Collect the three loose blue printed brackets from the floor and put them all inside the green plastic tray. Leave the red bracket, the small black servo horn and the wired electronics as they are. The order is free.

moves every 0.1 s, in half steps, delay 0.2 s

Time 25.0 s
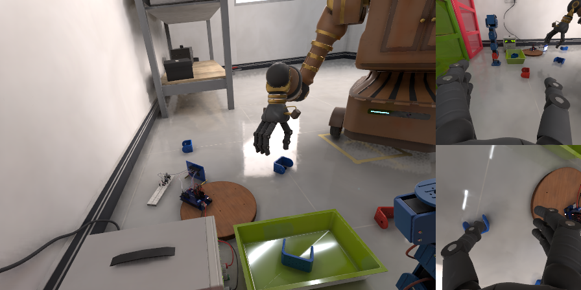C528 R543589407493596473418479447087t500447645i523552647m500552647r477552647e585562497 L683576330401507488489510599126t500576645i523426647m500426647r477426647e791512373

R534506542502484499500
R519502521501492497500
hold
R498500501500500500500
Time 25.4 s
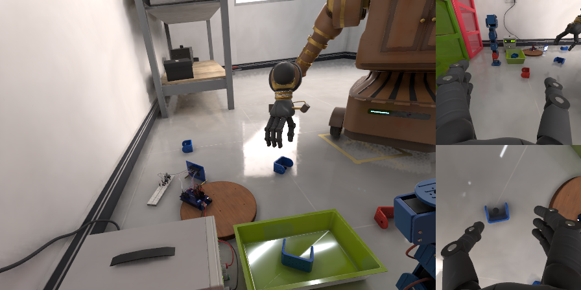C528 R552590419496596473427479435087t500447645i523552647m500552647r477552647e585556512 L684576330401507487488510599126t500576645i523426647m500426647r477426647e791512373

hold
hold
R500500500
R500510500e498510501 L501510502e501508497
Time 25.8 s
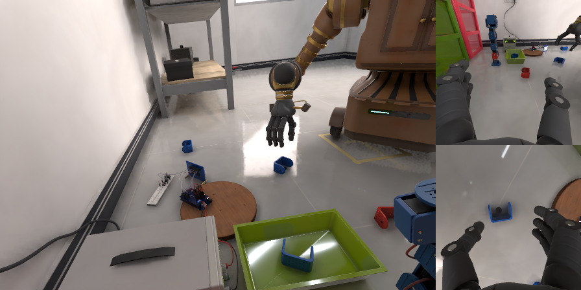C528 R552590419497596473427479434087t500447645i523552647m500552647r477552647e584556512 L683576330401507488489510599126t500576645i523426647m500426647r477426647e791513373

R500526500e498528501 L501526502e501526497
R500540500e500540500 L500540500e499542503
R502546499e505544497 L502548499e498552508
R502546499e505544497 L502548499e498552508
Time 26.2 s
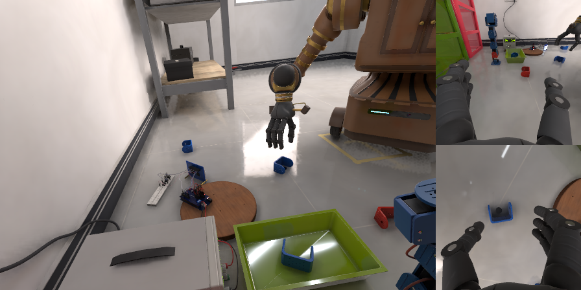C528 R552596419497596473427479434087t500447645i523552647m500552647r477552647e585561512 L683582330401507488489510599126t500576645i523426647m500426647r477426647e791518374

R500536500e497540499 L500538500e501536494
R499522503e492526503 L498522501e501514484
R500506500 L500506500
R501500497
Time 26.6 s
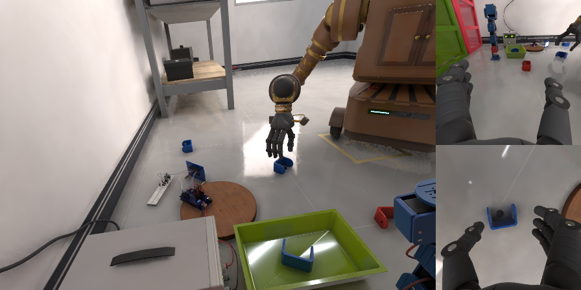C528 R552604420497596473427479435087t500447645i523552647m500552647r477552647e585570513 L683590330401507488489510599126t500576645i523426647m500426647r477426647e791526373

R501500497
hold
R499500498
R500508500
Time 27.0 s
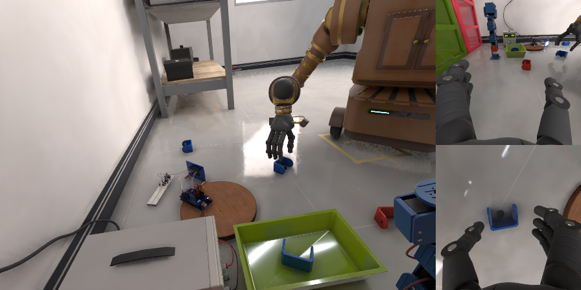C528 R552604419497596473427479434087t500447645i523552647m500552647r477552647e585570512 L683590330401507488488510599126t500576645i523426647m500426647r477426647e791526372

R503528501
R504542499
R504542499
R503536501t500511500i500493500m500492500r500493500 L501500502
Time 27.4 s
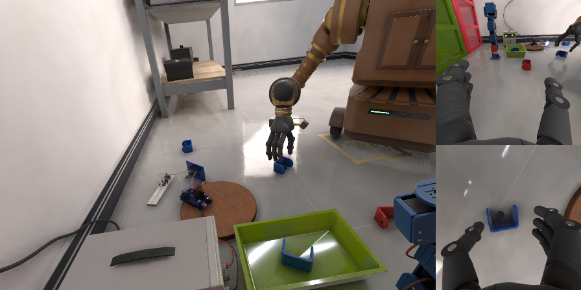C528 R552608419497596473427479434087t500447645i523552647m500552647r477552647e589572511 L683590330401507488489510599126t500576645i523426647m500426647r477426647e791526372

R501530502500502500500t500515500i500489500m500488500r500489500 L500500500
R500520500i500489500m500488500r500488500
R498508501t500507500i500488500m500488500r500488500
Ri500490500m500495500r500495500
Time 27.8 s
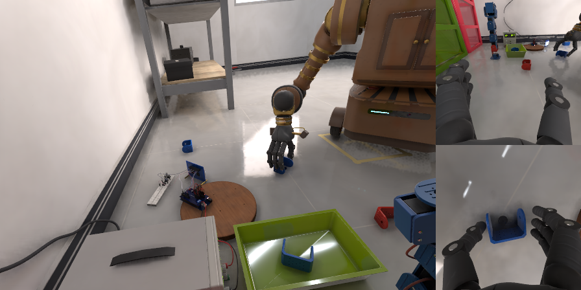C528 R553616419497596473427480435067t500458645i523543647m500542647r477543647e593574510 L684590330401507488489510599126t500576645i523426647m500426647r477426647e791526373

Rt500490500i500495500m500501500r500501500
Rt500503500i500500499m500499500r500499500
Rt500515498i500496499m500494499r500493499
Rt500526495i500490498m500488498r500488498
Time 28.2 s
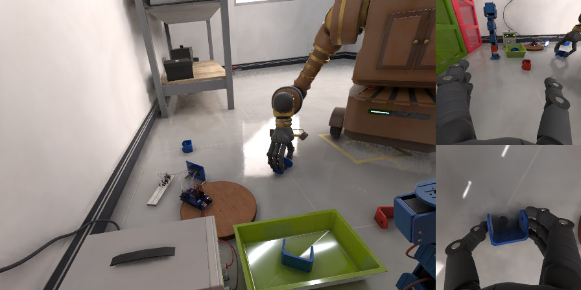C528 R553616419497596473427480435067t500455645i523537647m500540647r477540647e593574510 L683590330401507488489510599126t500576645i523426647m500426647r477426647e791526373

R502500499t500527494i500487498m500486498r500486498
Rt500526494i500486498m500483498r500484498
Ri500489498m500481497r500483497
R500484500m500482497
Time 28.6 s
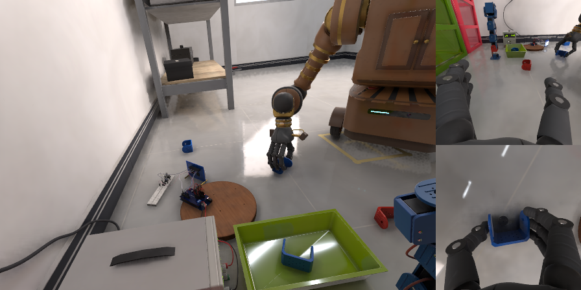C528 R553617419497596473427479435062t500460645i523533646m500540647r477539647e593574510 L683590330401507488489510599126t500576645i523426647m500426647r477426647e791526373

R500456500500498500500
R494430495500492500500
R484414480503480501500
R470416460504472499500
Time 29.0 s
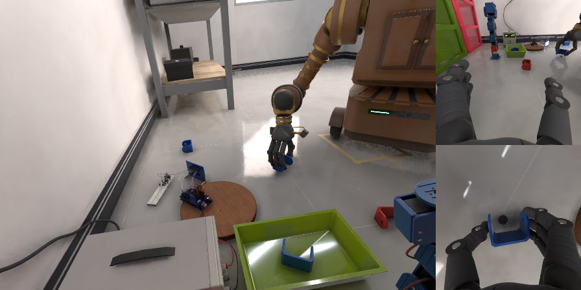C528 R553608419497596473429479433061t500460645i523533646m500539646r477538646e587572511 L684590330401507488489510599126t500576645i523426647m500426647r477426647e791526373

R453438435503470501500
R445464417503470501500
R448486407503472501500
R455496403503470501500t500524495i500490499m500483498r500484498
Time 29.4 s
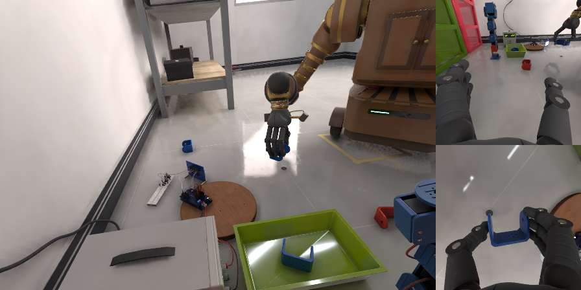C528 R543594405503597475446481418061t500460645i523533646m500539646r477538646e578574488 L684590330401507488488510599126t500576645i523426647m500426647r477426647e791526373

R461502401501468502500
R470502400501468502500
R481502394500468500500
R492502389498468501500
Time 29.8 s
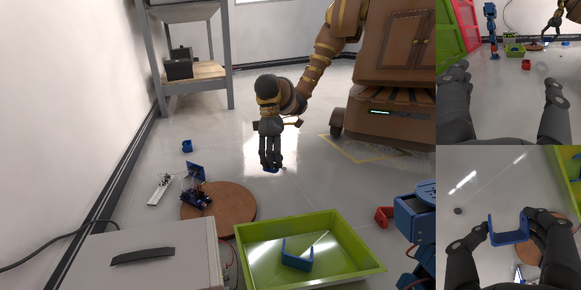C528 R535594387508597478463482409061t500460645i523533646m500539647r477538647e578573458 L683590330401507488489510599126t500576645i523426647m500426647r477426647e791526373

R504502393498468501500
R518500395498468501500t500522495i500498499m500484497r500485497
R529498397498468501500t500521496m500484498r500486498
R540500399497470499500t500520496i500501500m500485498
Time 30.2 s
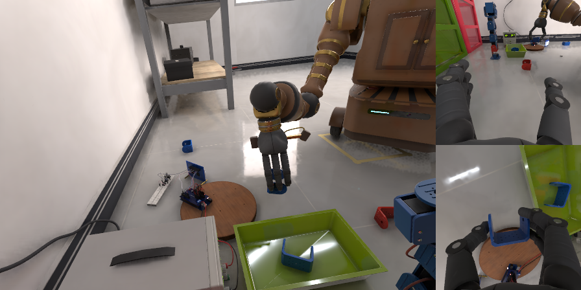C528 R535594363515597481488483402061t500461645i523524645m500540647r477538647e579564434 L684590330401507488488510599126t500576645i523426647m500426647r477426647e791526373

R549502405497472499500t500519496i500502500 L498498501
R555506414497472499500t500519497
R558512421496474501500r500487498
R552520435496480501500
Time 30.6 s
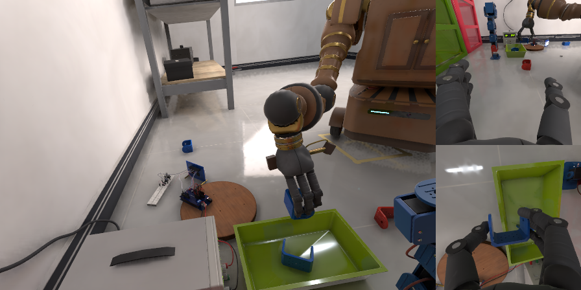C528 R546595339520597484514481403061t500460645i523525645m500540647r477538647e583552417 L683590330401507488488510599126t500576645i523426647m500426647r477426647e791526373

R538528457497488499500
R521526478497494499500
hold
R502502499
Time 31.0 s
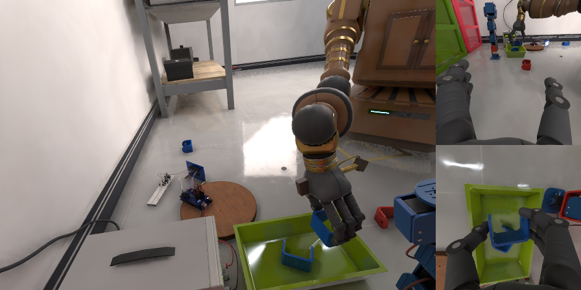C528 R555600329522596485524480405061t500460645i523526645m500540647r477538647e586547410 L683590330401507488489510599126t500576645i523426647m500426647r477426647e791526373

hold
hold
R498524501
R498550501
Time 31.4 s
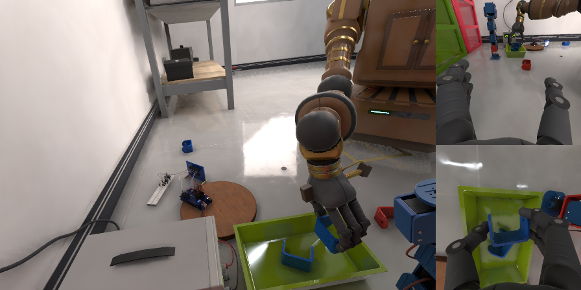C528 R555601328522596484524479405061t500460645i523526645m500540647r477538647e587547410 L683590330401507488489510599126t500576645i523426647m500426647r477426647e791526373

R498556501
R497546499500500500500
R497536499
R498526501t500515498m500489499r500490499
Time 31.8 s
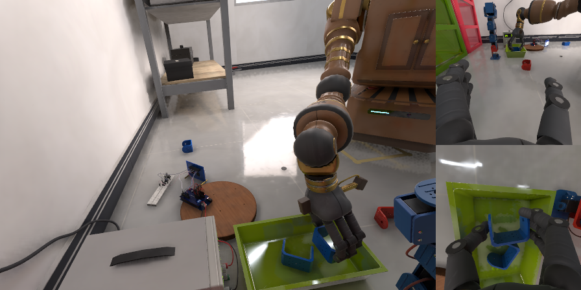C528 R555612328523596485524479405061t500460645i523526645m500540647r477538647e585546410 L683590330401507488489510599126t500576645i523426647m500426647r477426647e791526373

R500514500t500505500m500496500r500496500
Rt500499500i500501500m500501500r500501500 L500500500
R500502500t500498500i500502500m500502500r500502500
R500502500t500497500i500504500m500503500r500503500
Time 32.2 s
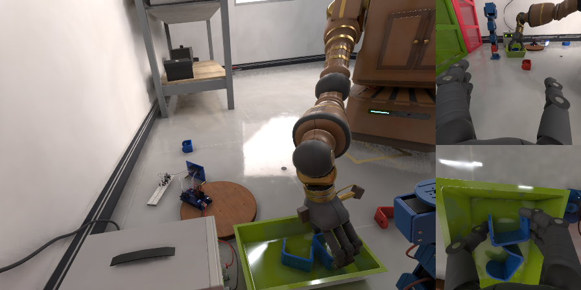C528 R555616328523596485524479405063t500459645i523526645m500541647r477539647e585545410 L684590330401507488488510599126t500576645i523426647m500426647r477426647e791526373

Rt500496500i500505500m500504500r500504500
Rt500491500i500521501m500508500r500508500
Rt500494500i500519502r500505500
R500498500i500514501m500502500
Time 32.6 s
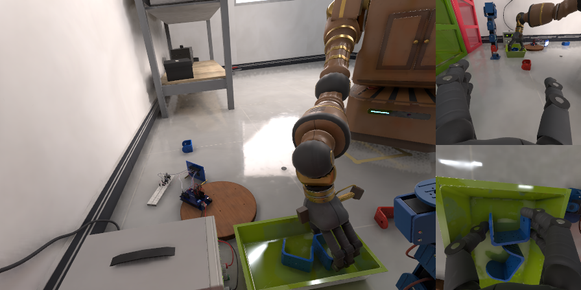C528 R555616328523596485524479405075t500454645i523537646m500547647r477545647e585545410 L683590330401507488489510599126t500576645i523426647m500426647r477426647e791526373

hold
hold
R503470501i500501500
R499440503
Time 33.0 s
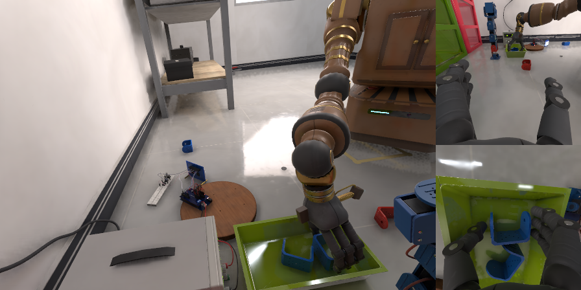C528 R554616328523596485524479405078t500452645i523546646m500548647r477547647e584545410 L683590330401507488489510599126t500576645i523426647m500426647r477426647e791526373

R492420513501500502500
R482416527501500504500t500496500i500504500m500504500r500504500
R463436552500502507500t500495500i500505500r500505500
R447464575500502507500m500504500
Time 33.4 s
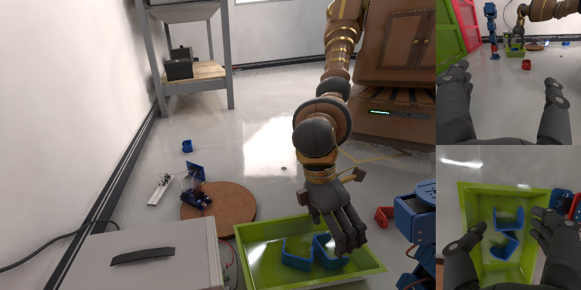C528 R552598332520597484524479405081t500450645i523548646m500549647r477548647e587550413 L684590330401507488488510599126t500576645i523426647m500426647r477426647e791526373

R444486587501502509500
R443496590500502510500 L500498500
R442502589500502510500
R443502586500502510500
